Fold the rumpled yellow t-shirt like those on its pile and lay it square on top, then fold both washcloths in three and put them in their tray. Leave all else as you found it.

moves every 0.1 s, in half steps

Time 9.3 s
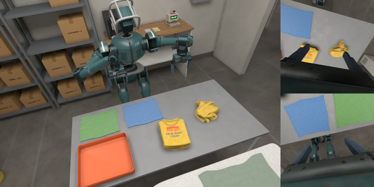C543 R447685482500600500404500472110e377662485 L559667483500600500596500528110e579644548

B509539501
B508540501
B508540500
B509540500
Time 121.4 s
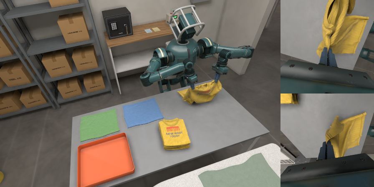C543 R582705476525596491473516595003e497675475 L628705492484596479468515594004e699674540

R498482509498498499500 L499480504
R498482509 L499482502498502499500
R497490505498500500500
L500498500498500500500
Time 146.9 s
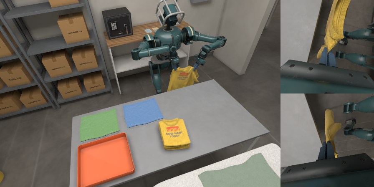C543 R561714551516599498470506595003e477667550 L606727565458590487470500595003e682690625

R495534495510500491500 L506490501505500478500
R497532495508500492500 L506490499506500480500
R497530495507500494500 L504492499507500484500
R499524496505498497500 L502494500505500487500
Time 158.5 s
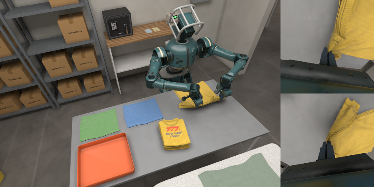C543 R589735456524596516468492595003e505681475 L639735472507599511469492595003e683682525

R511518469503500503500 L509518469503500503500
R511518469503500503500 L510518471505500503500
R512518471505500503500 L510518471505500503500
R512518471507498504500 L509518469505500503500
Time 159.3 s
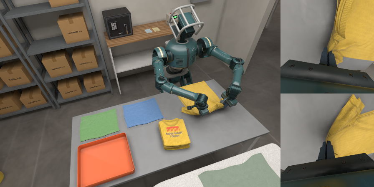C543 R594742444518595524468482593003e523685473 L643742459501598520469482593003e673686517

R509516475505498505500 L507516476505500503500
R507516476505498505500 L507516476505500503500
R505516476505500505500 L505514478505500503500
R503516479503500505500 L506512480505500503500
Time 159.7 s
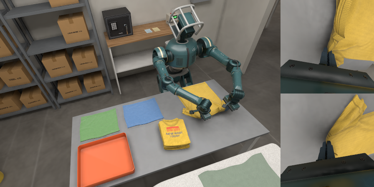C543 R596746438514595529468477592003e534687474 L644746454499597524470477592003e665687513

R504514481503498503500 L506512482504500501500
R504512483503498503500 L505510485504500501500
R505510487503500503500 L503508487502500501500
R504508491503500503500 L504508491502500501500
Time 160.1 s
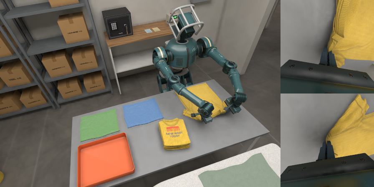C543 R597749434512594532468473591003e546688477 L645748450497596527470473591003e657688510

R503504495 L503506495
L500502498
hold
hold
hold
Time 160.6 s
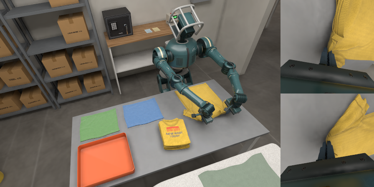C543 R597749434511594532468473591003e551688479 L645749450497596528470473591003e655688509

hold
hold
L500498502
hold
hold
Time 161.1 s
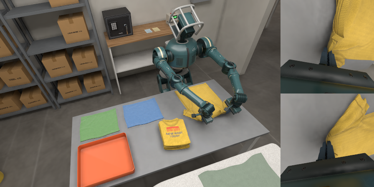C543 R597749434511594532468473591003e551688479 L645749450497596528470473591003e656688509

hold
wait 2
R500500500500500500519 L500500500500500500519
hold
hold
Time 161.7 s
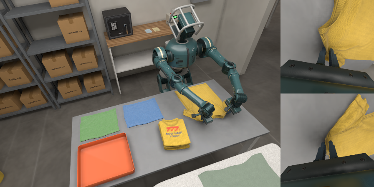C543 R597749434511594532468473591017e551688479 L645749450497596528470473591017e656688509

hold
hold
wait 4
R501500498500500498500 L500500498499500502500
R503500495498500499500 L501502494497500503500
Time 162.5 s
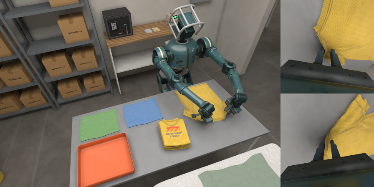C543 R597749434511594532468473591022e551688479 L645748450496596527470473592022e656688509

R504500493497502497500 L501502494497498503500
R504500491497502497500 L500502492495498505500
R504502491495500497500 L500502492495500505500
R506502492495500497500 L501502494493500506500
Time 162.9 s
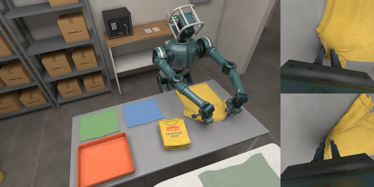C543 R598749432514595529467476592022e551688479 L646749448493597524470475592022e656689510

R506502490495502495500 L500502492493498506500
R510500489495502495500 L502502489493498506500
R507500488495502495500 L497502486491500506500
R509500488492502494500 L497500486491500506500
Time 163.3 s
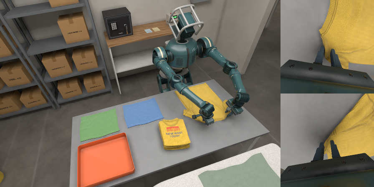C543 R600749430517595525468481593022e550688479 L645749446488598518471479593022e659689511

R509500486492502494500 L499500486492498508500
R509500486493502496500 L499502486492498508500
R513500485493500496500 L501502485490498509500
R512500483491500496500 L498500484489500507500
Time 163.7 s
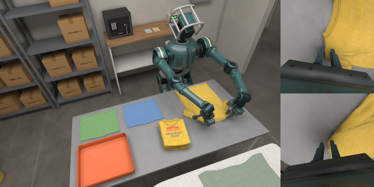C543 R602749427521596520468487594022e551688479 L645750443483598512471483594022e661690512

R513500485491502496500 L498500482489500505500
R513500485490502494500 L495500481487498505500
R513500485492502494500 L497500480487498507500
R511500487493502496500 L499498478489498507500
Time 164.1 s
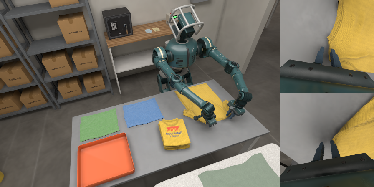C543 R605749423526596513469495595022e551688479 L644750439478598502470491595022e663690512

R510500489491500496500 L497498480489498505500
R504500491491502496500 L498498482487498505500
R501496494493502496500 L501500485487498505500
R497494497495500497500 L504500489489500505500
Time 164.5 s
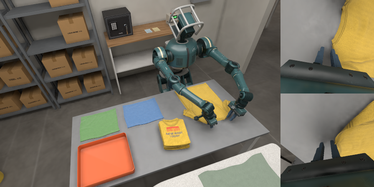C543 R606749421529596507470502595022e545688477 L644749435474596493469499595022e665691514

R497490495496500499500 L504498493492500502500
R495486495 L505494495494498501500
R495480495498500499500 L507488496494498499500
R495478495496502499500 L505482497
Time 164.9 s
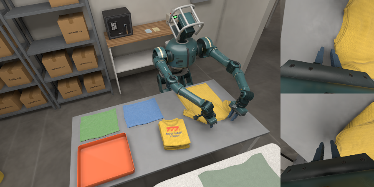C543 R605746420529595504470505595022e542686476 L645748433473596487469504595022e668691515

R495480497 L505476497496500499500
R497482497498500499500 L508474498
R497482497 L508476500498500499500
R497482497498500499500 L504478499498500499500
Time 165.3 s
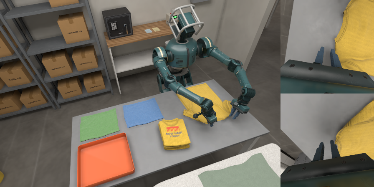C543 R604742419530595502471507595022e539684475 L647743433474595485469507595022e670689516

R498484499 L506480501
R498486499 L504484501498500500500
L502490500
R500498500
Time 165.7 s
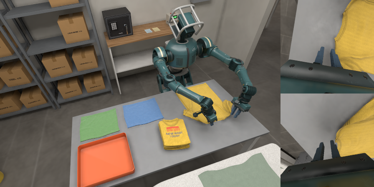C543 R604739419531595501471508595022e537683475 L648739433474595483469508595022e672687517

L500500500
hold
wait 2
B495502500
B485507500
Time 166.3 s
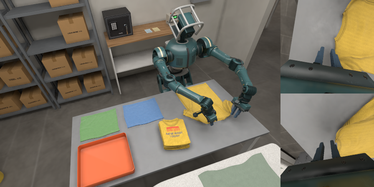C543 R604739420531595501471508595022e537683476 L648739433474595484469508595022e672687517

R500498502498500500500 B473513500
B467515500
B472513500
B486507500
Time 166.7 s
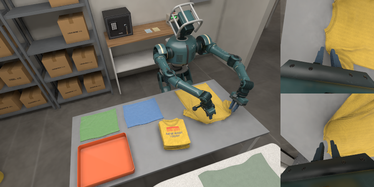C543 R606738434530595500471509595022e539683489 L650739448474595483469508595022e674687531

hold
hold
hold
hold
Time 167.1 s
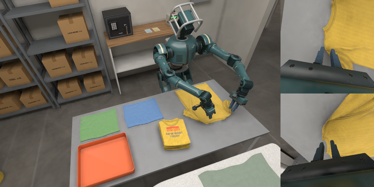C543 R606739434530595501471509595022e539683490 L650739448474595483469508595022e674687531

hold
hold
R499496502498496500510 L501496504500502500508
R497492505496494501500 L502492510500506498500
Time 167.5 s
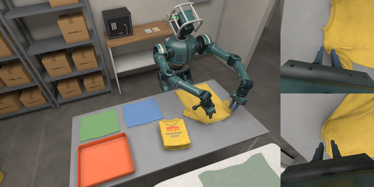C543 R606738434530595500469510595029e539683489 L650739448474595484470508595029e675687532

R495490503496492501500 L503490514500508498500
R495490505496492501500 L502490516500508498500
R495490505497490503500 L500488518500508498500
R493490506497488503500 L503488520501508498500
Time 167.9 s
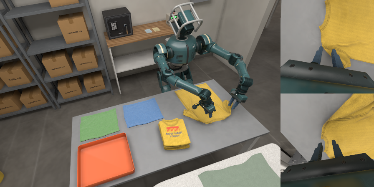C543 R605736435529596499462512592032e536681489 L651736452475596485476509597030e678686534

R494488508494488501500 L503488520501510498500
R492486508494488501500 L501486520499510496500
R496486509495488503500 L499486521499510496500
R498486511495486503500 L501486522500512498500
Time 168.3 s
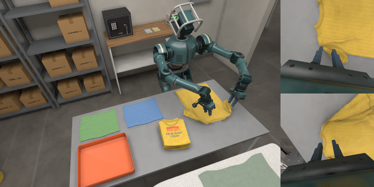C543 R604734437528596498455515588032e533679488 L651733456477596486483510598030e682685537

R498488511494484501500 L502486526500514498500
R496488509492484502500 L500486529501514496500
R498486511493484504500 L500486529501514496500
R499486513493484504500 L500486529501514496500
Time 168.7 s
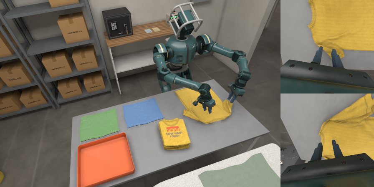C543 R603730440526597496443519580032e530677488 L651730463478597489495510599030e686684540

R501486512492482502500 L499486531499514496500
R501488512492482502500 L498486533499514496500
R503488512493482504500 L496486536501516496500
R505490511491480504500 L496488536501516496500
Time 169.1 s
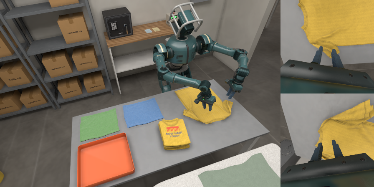C543 R604727442524597493431522569032e528675488 L650727471480598491507510599030e690683544

R507490513491480504500 L496490538501516496500
R505490513493480504500 L497492540501518496500
R507490513492480502500 L496494538499518496500
R509492512490480502500 L494494536499518496500
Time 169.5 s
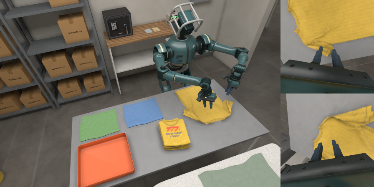C543 R605725445524597490421525556032e527674488 L650725479483598493520511597030e694682548

R511494514491478504500 L495494540501518496500
R512496516491478504500 L495494542501518496500
R512498516491478504500 L495494542501518494500
R512498516490478502500 L493496543501518494500
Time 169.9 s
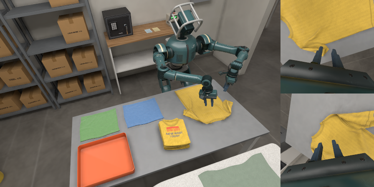C543 R608725449522597487412526540032e528672488 L648724489486599495534509593030e697681552

R517500519489474505500 L492498543501520496500
R519500518487472507500 L490500545501524496500
R528502522485470506500 L489502548499526496500
R533502527485468506500 L487502550499524496500
